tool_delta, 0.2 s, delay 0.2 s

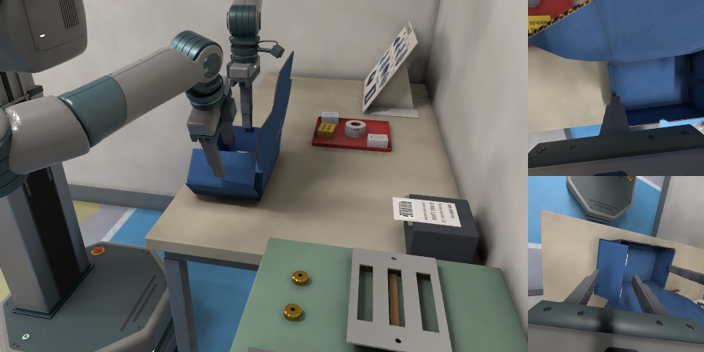R -88 414 812, 10 90 41, 19 -43 88, 77. L -48 444 1057, 0 100 0, -20 0 -98, 0. Base. Camera 1313, 0 50 87, 100 1 0

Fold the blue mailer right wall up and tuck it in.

R500473495484500500513 L501500506 B500500500
